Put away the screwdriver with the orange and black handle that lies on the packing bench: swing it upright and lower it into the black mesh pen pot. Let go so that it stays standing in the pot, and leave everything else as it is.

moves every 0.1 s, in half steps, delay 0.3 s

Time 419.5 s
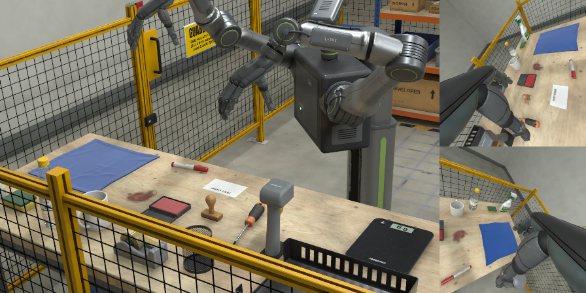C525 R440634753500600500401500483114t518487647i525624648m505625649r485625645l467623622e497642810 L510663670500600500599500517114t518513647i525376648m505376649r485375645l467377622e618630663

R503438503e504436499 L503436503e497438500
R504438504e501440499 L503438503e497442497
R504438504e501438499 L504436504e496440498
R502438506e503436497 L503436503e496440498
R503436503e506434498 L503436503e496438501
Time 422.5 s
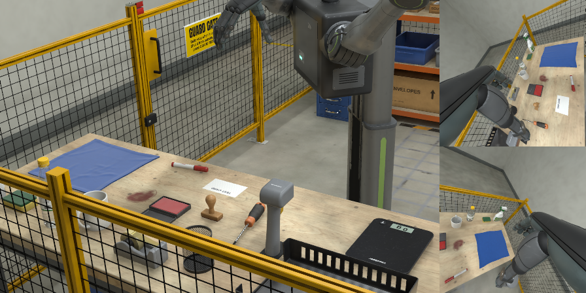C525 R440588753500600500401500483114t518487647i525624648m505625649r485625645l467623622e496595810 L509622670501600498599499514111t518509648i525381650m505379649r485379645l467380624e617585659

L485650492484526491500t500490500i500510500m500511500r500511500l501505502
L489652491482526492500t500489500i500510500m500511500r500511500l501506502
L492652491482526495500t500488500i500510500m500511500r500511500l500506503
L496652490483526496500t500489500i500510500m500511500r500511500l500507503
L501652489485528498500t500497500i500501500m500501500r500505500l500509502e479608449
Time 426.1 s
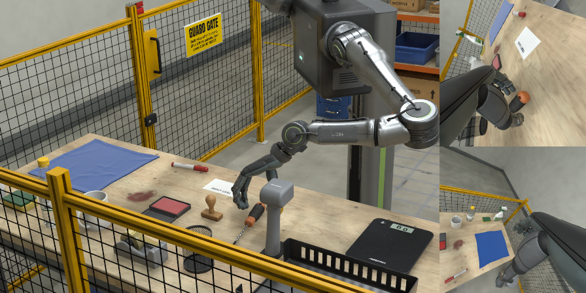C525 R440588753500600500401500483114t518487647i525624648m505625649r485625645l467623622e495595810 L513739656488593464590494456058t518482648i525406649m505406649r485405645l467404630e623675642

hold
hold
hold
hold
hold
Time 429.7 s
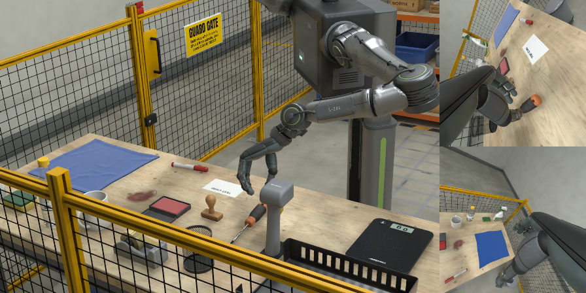C525 R440588753500600500401500483114t518487647i525624648m505625649r485625645l467623622e495595810 L513724656488593464590494456026t518472648i525421649m505436649r485438645l467436630e619644638

Lt500494500i500502500m500501500r500501500l500501500
Lt499497501i500502501
Lt500494500
L504496502t500493500i500504500
Lt500493500i500506500
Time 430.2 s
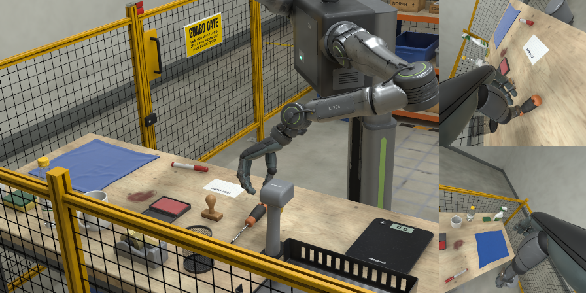C525 R440588753500600500401500483114t518487647i525624648m505625649r485625645l467623622e495595810 L513724656488593464590494456015t518464648i525424649m505439649r485438645l467436630e619644638

Lt500494500
Lt500494500i500505500
Lt500494500i500506500
Lt500495500i500506500
Lt500501500i500503500m500495500r500495500l500496500
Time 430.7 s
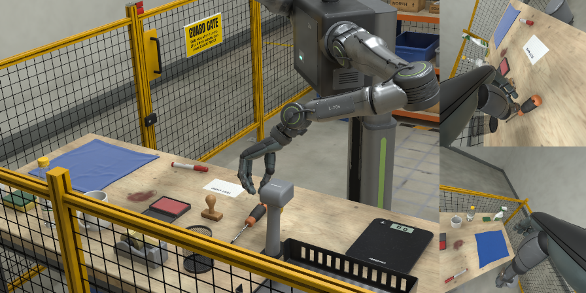C525 R440588753500600500401500483114t518487647i525624648m505625649r485625645l467623622e495595810 L513724656488593464590494456002t518455648i525430649m505439649r485439645l467436630e619644638

L504498502503502500500t500506500i500497500m500492500r500492500l500493500
L506500500506502500500t500510499i500492499m500489500r500492499l499490500
L507506499508504501500t500511500i500489500m500489501r500491500l499489500
L509510498514506501500t500512500i500488500m500489500r500490500l499488500
L507516496516508500500t500512500i500489500m500489500r500489500l500490500
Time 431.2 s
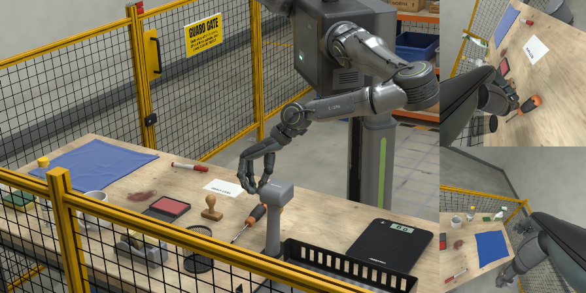C525 R440588753500600500401500483114t518487647i525624648m505625649r485625645l467623622e495595810 L514724656488593465589495456006t518456648i525432649m505432649r485432645l467430630e619643638

L509518495517508501500t500512500i500489500m500489500r500489500l501488500
L506522495517506501500t500512500i500489500m500488500r500488500l501488500
L506526498514506501500t500512500i500489500m500488500r500487500l501488500
L504530499511504501500i500492500r500490500l500492500
L504536502507504502500r500494500
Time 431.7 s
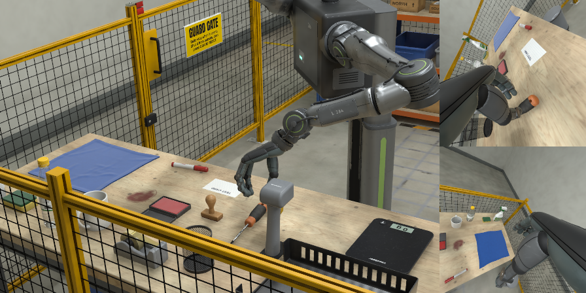C525 R440588753500600500401500483114t518487647i525624648m505625649r485625645l467623622e495595810 L514727656487596474587499452038t518472648i525416649m505417649r485418644l467414630e620644638

L504538502
L504540502
L503536503
L503532503500500500500
L503524503
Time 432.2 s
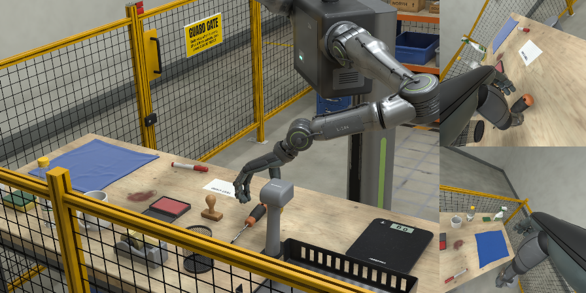C525 R440588753500600500401500483114t518487647i525624648m505625649r485625645l467623622e495595810 L515734655485597480586503449057t518482648i525407649m505406649r485406644l467404630e624658639

L503518503
L503510503
hold
L501500501
hold
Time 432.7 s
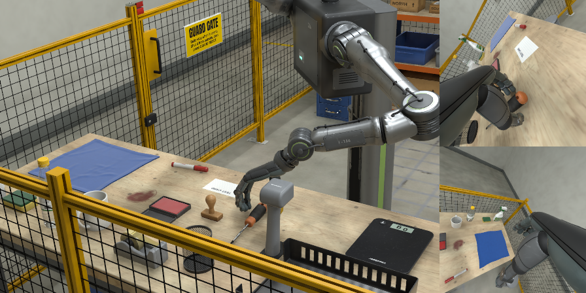C525 R440588753500600500401500483114t518487647i525624648m505625649r485625645l467623622e495595810 L515740655485597481586503449058t518482648i525407649m505406649r485406644l467404630e625668641

hold
hold
hold
hold
hold
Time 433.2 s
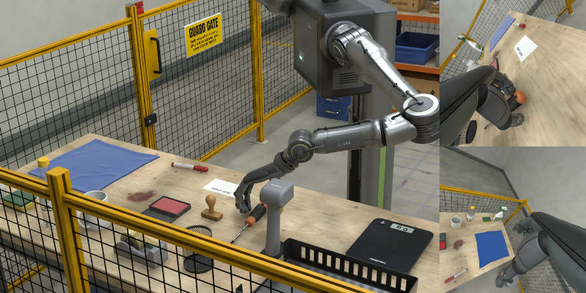C525 R440588753500600500401500483114t518487647i525624648m505625649r485625645l467623622e495595810 L515740655485597480586503449057t518482648i525407649m505407649r485406644l467404630e625668641

hold
Lt500496500i500503500m500503500r500503500l500502500
Lt500494500i500505500m500505500r500505500l500504500
Lt500494500i500505500
Lt500495500i500505500m500505500r500505500l500504500
Lt500496500i500505500m500505500r500505500l500504500
Li500505500m500505500r500505500l500504500
Lt500497500i500505500m500505500r500505500l501505500
Lt499496500i500505500m500505500r500505500l501505500
Li500505500m500505500r500505500l500505500
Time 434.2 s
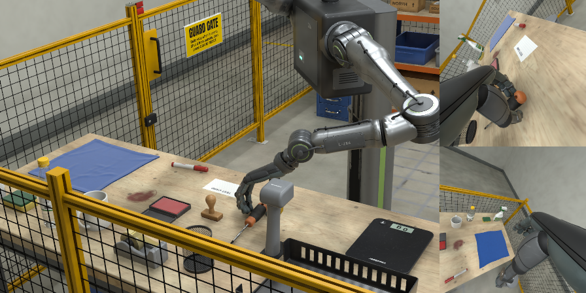C525 R440588753500600500401500483114t518487647i525624648m505625649r485625645l467623622e495595810 L515740655485597480586503449041t518474648i525416649m505415649r485415645l467411630e625668641

Lt500496500i500505500m500505500r500505500l500505500
Lt500496500i500505500m500505500r500505500l500505500
Lt501500500i500501500m500505500r500505500l500505500
Lt500496499i500503499m500501499r500505500l500506500
L501498501t502482495i499509497m500504498l500505500
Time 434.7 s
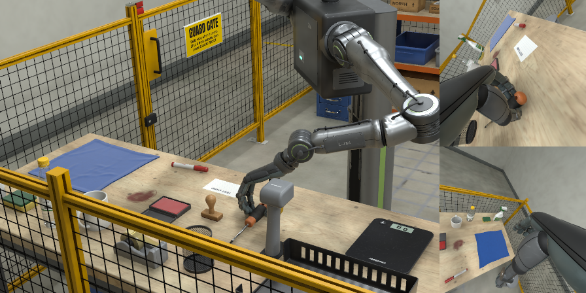C525 R440588753500600500401500483114t518487647i525624648m505625649r485625645l467623622e495595810 L515740655485597480586503449030t518470648i525422650m505422649r485422645l467418630e625668641

Lt503468490i499515495m500506497
Lt504464487i499518494m500509496r500504499
Li500520494m500510496r500505498l500501500
Lm500511496l500501500
Lt503468488i499521493r501505498
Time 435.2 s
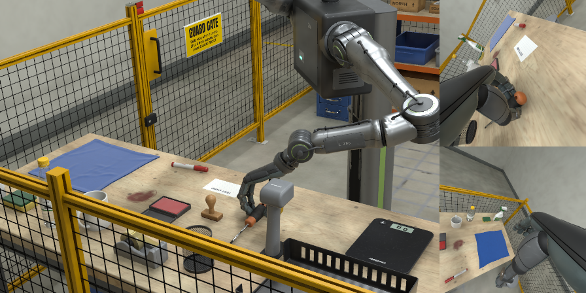C525 R440588753500600500401500483114t518487647i525624648m505625649r485625645l467623622e495595810 L514741655485597480586503449026t518466647i525422649m505422649r485426645l467425630e625669641

L503492503t502468488r501504499
L503480503
L499464501
L492442499
L485428495
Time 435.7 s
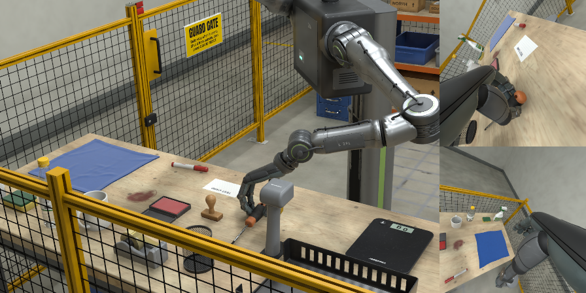C525 R440588753500600500401500483114t518487647i525624648m505625649r485625645l467623622e495595810 L514740655485597481586503449026t519466647i524422649m504422649r485428644l467426630e625668641

L476420492
L475428490
L481450493
hold
hold
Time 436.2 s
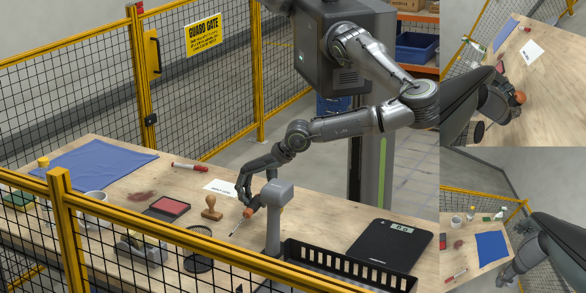C525 R440588753500600500401500483114t518487647i525624648m505625649r485625645l467623622e495595810 L511728654486597481586503449026t519466647i524422649m504422649r485428644l467426630e620652638

Lt501468488i500522492m501512495
hold
hold
L487484488507490499500
L471470470519480497500
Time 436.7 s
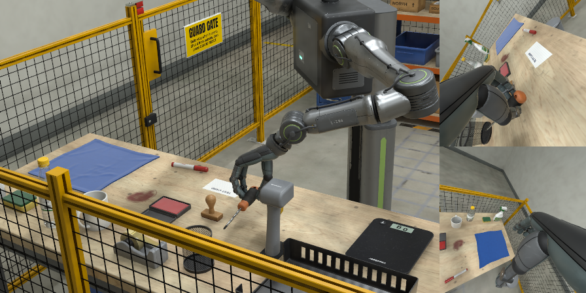C525 R440588753500600500401500483114t518487647i525624648m505625649r485625645l467623622e495595810 L510725653486597481586503449026t518466647i525422649m505422649r485428644l467426630e619649638

L456454456529472496500
L453446450534470496500
L455440449538468498500
L462436448540468500500
L471434446541466501500
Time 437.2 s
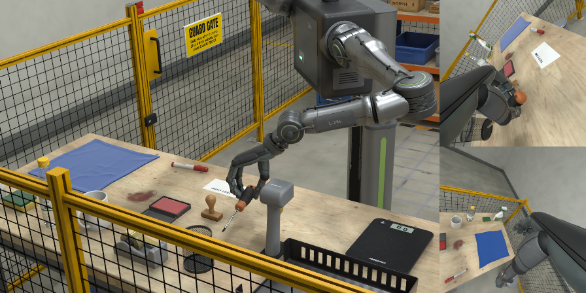C525 R440588753500600500401500483114t518487647i525624648m505625649r485625645l467623622e495595810 L505721649489599489591506458026t518466647i525422649m505422649r485428644l467426630e616652637

L477436441541466504500
L481438437541466507500t500468488i499521493
L483440432539466508500
L486442430541468509500
L486442430542470511500
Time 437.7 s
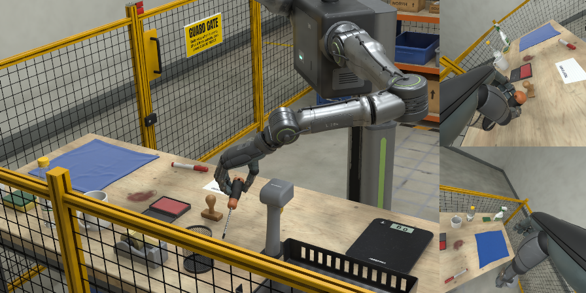C525 R440588753500600500401500483114t518487647i525624648m505625649r485625645l467623622e495595810 L498710639488598514597514482026t518466647i525422649m505422649r485428644l467426630e612650637

L486442433543472512500
L484442437543472512500
L485438441543474512500
L485434444545474514500
L486428445543472512500
